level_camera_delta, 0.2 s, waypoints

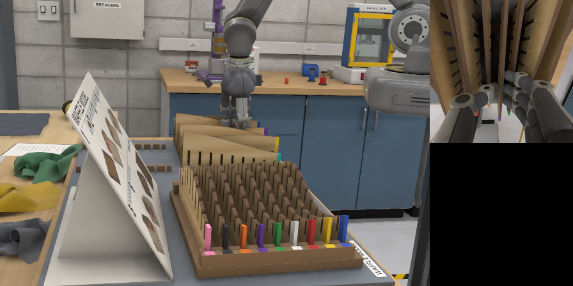R 83 340 1416, 4 100 8, -17 -7 98, 5, tips 0 -15 176, 30 13 178, 0 13 178, -30 14 178. Base. Camera 428, 1 27 96, 100 -5 0

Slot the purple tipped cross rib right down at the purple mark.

R500500500500500500496t500501500i500495500m500494500r500496500 B500500500
